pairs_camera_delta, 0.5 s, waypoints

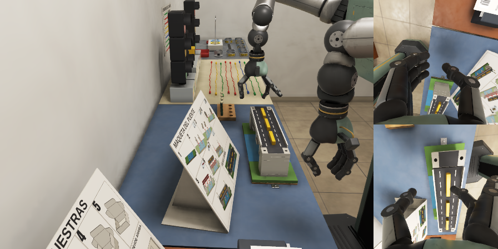R 281 -123 1289, 4 91 42, 100 0 -9, 71, tips 0 -51 146, 23 100 131, 0 38 147, -23 100 132. L 342 109 760, 10 90 43, -100 10 2, 25, tips 0 22 145, 23 -21 147, 0 -21 147, -23 -21 147. Base. Camera 636, -3 -90 -43

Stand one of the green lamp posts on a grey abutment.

R: position x=-43 y=-25 z=+68 rotation rx=+0.2 ry=+0.0 rz=+0.2 grip=-29 thumb thumb_x=+0 thumb_y=+16 thumb_z=-1 index index_x=+0 index_y=+3 index_z=-3 middle middle_x=+0 middle_y=-15 middle_z=+0 ring ring_x=+0 ring_y=+3 ring_z=-3 | L: position x=+0 y=+0 z=+0 rotation rx=+0.0 ry=+0.0 rz=+0.1 grip=+1 thumb thumb_x=+0 thumb_y=+1 thumb_z=+0 index index_x=+0 index_y=+0 index_z=+1 middle middle_x=+0 middle_y=+0 middle_z=+0 ring ring_x=+0 ring_y=+0 ring_z=+0 | base forward=+0 left=+0 turn_left=+0.0
